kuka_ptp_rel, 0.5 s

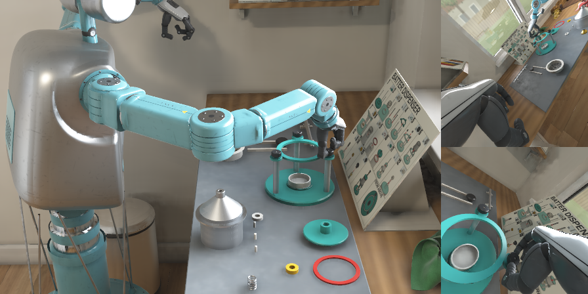R joints 98 64 -82 79 96 -58 -16, 619 -392 128, -1 0 -100, 88 48 -1, 10, tips 18 28 106, 18 63 108, 6 44 71. L joints 127 78 -85 120 106 -75 6, 450 287 273, -1 0 -100, -77 64 1, 20, tips 17 -23 106, 17 -71 108, 6 -44 74. Torso joints 200. Base. Camera -157 -1600 865, 33 83 -45, 92 -38 -3

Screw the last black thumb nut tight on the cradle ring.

R: PTP_REL {A1 2.28, A2 -3.12, A3 -3.70, A4 14.21, A5 -36.93, A6 -17.63, A7 73.77}
R: GRIP(0.0)
R: SET_index({index_x 0.2, index_y -1.4, index_z 0.4})
R: SET_middle({middle_x 0.1, middle_y 0.1, middle_z -4.9})
L: PTP_REL {A1 -0.02, A2 -0.04, A3 -0.02, A4 -0.05, A5 -0.01, A6 0.02, A7 -0.01}
L: GRIP(20.3)
